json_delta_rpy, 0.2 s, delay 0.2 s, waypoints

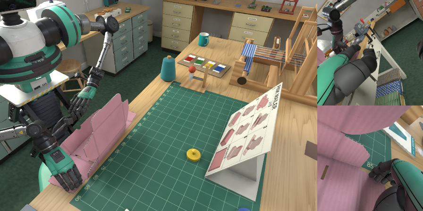R 452 -208 896, 0 0 -100, 99 -15 0, 77, tips 13 2 125, 21 94 125, 4 94 124, -12 95 121, -28 96 106. L 206 69 894, 13 -40 -91, -29 86 -42, 45, tips 52 -88 74, 27 -144 97, 4 -153 102, -18 -145 98, -40 -122 86. Base. Camera 949 -414 1615, -39 66 -64, 85 53 3

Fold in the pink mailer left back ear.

{"right": {"position": {"x": -2.8, "y": -0.8, "z": -12.7}, "rotation": {"roll": -0.2, "pitch": -0.1, "yaw": 0.2}, "grip": 0.81, "thumb": {"thumb_x": 1.9, "thumb_y": -0.7, "thumb_z": 0.2}, "index": {"index_x": 0.0, "index_y": -0.6, "index_z": 0.1}, "middle": {"middle_x": 0.2, "middle_y": -0.9, "middle_z": 1.3}, "ring": {"ring_x": -0.1, "ring_y": -0.3, "ring_z": -0.1}, "little": {"little_x": 0.0, "little_y": -0.1, "little_z": 0.1}}, "left": {"position": {"x": 3.5, "y": -29.8, "z": -27.1}, "rotation": {"roll": 1.7, "pitch": 0.1, "yaw": 2.8}, "grip": 0.48, "thumb": {"thumb_x": 1.0, "thumb_y": -0.1, "thumb_z": 0.2}, "index": {"index_x": 0.6, "index_y": 0.6, "index_z": 0.7}, "middle": {"middle_x": 0.2, "middle_y": 0.0, "middle_z": -0.2}, "ring": {"ring_x": 0.4, "ring_y": -0.5, "ring_z": -0.5}, "little": {"little_x": -0.1, "little_y": -0.7, "little_z": -1.3}}, "base": {"forward": -0.1, "left": -0.2, "turn_left": -0.1}}
